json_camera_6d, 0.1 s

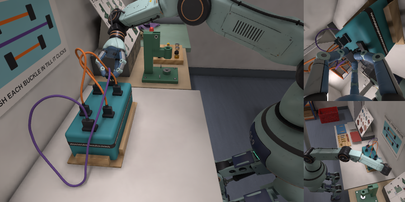R -151 -96 690, -7 95 -31, 92 19 36, 22, tips 0 -25 145, 7 4 139, -20 13 145. Base. Camera 499, 0 -80 -61
{"arm": {"position": [-0.151, -0.096, 0.690], "rotation": [-0.396, 0.262, 0.880, 0.915, 0.187, 0.356], "gripper": 0.022, "thumb": [0.000, -0.025, 0.145], "index": [0.007, 0.004, 0.139], "middle": [-0.020, 0.013, 0.145]}, "base": [0.000, 0.000, 0.000]}

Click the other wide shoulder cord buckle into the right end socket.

{"arm": {"position": [-0.151, -0.094, 0.690], "rotation": [-0.389, 0.279, 0.878, 0.918, 0.197, 0.344], "gripper": 0.007, "thumb": [0.001, -0.012, 0.140], "index": [0.006, 0.003, 0.138], "middle": [-0.011, -0.004, 0.138]}, "base": [0.000, 0.000, 0.000]}
